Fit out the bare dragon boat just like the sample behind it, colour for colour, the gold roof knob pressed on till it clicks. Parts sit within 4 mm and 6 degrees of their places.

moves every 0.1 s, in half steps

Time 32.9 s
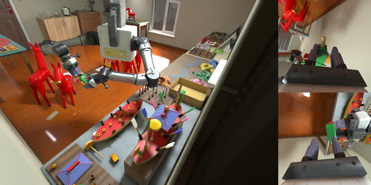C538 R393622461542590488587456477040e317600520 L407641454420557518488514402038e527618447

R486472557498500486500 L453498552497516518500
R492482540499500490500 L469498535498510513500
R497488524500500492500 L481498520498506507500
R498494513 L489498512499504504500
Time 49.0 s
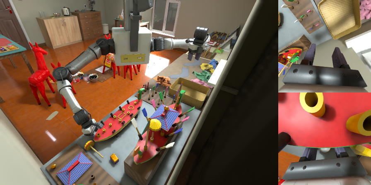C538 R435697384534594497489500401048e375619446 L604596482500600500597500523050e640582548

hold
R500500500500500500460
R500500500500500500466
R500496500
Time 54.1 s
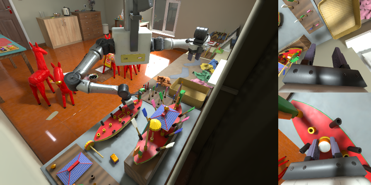C538 R493678437530595513540500408035e398621433 L604596482500600500597500523050e640582548

hold
hold
R499498498
R497490499
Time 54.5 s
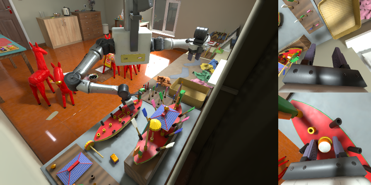C538 R493678437530595513540500408046e398621433 L604596482500600500597500523050e640582548

R493480498
R490470495
R487462491500502500500
R482454474499512498500
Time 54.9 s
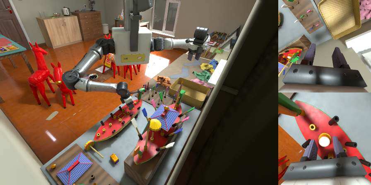C538 R491672435530594512540499408046e396618433 L604596482500600500597500523050e640582548

R476454451501524496500
R474468422501532496500
R472486402498536494500
R473496391498538494500e485486505
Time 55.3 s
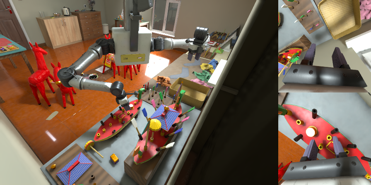C538 R486666423534594507522499403046e390614434 L604596482500600500597500523050e640582548

R474498391498538494500
R474496391498538494500
R473498391498538492500
R473502391498538492500
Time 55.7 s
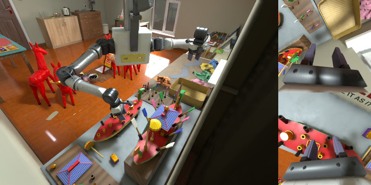C538 R480665397540592494491497400046e389612435 L604596482500600500597500523050e640582548

R473506391498538494500
R473516391498538494500
R474526395498538494500
R474540401498538494500
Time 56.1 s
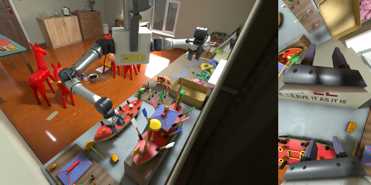C538 R475668374540590482464498407046e393614433 L604596482500600500597500523050e640582548

R477550405496538495500
R478560408496538493500
R480566414498536494500
R488560435499530496500
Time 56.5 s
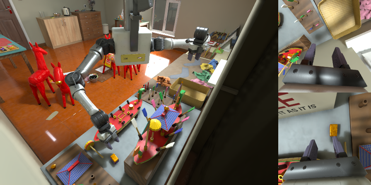C538 R470680354538588471440500420046e403621431 L604596482500600500597500523050e640582548

R499548456497524497500
R502534474497516497500
R501522483497510499500
R501514489
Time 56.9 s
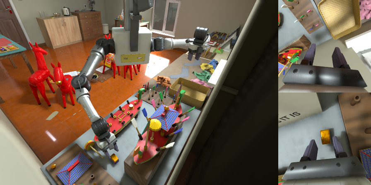C538 R469687347536587465430500429046e411625430 L604596482500600500597500523050e640582548

R502508493500504500500
R503504497500502500500
R502502499
hold
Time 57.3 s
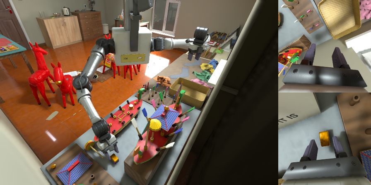C538 R470689346535587465429500430046e413625430 L604596482500600500597500523050e640582548

hold
R508518493
R515534487
R515532489
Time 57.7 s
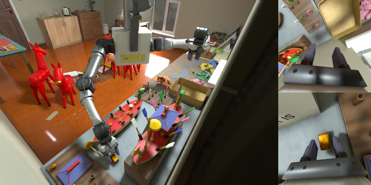C538 R472693345535587465429500429046e417627430 L604596482500600500597500523050e640582548

R508516493
R501506496
hold
hold
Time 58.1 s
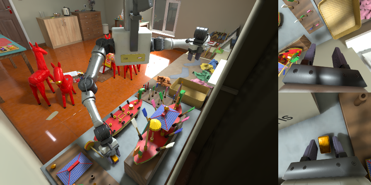C538 R472694344535587465429500430046e421628430 L604596482500600500597500523050e640582548

hold
R500500500500500500460
R498500501500500500460
R500500500500500500460
R500500500
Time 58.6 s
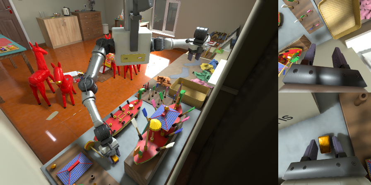C538 R472694344535587465429500430040e421628430 L604596482500600500597500523050e640582548

R500500500500500500460
hold
hold
hold
R500488500
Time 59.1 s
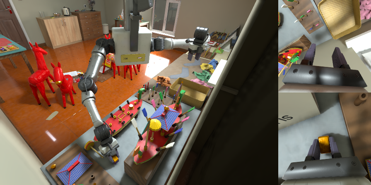C538 R472694344535587465429500430029e421628430 L604596482500600500597500523050e640582548

R500470500
R501456502500492500500
R502450506500480500500
R503450516500470500500
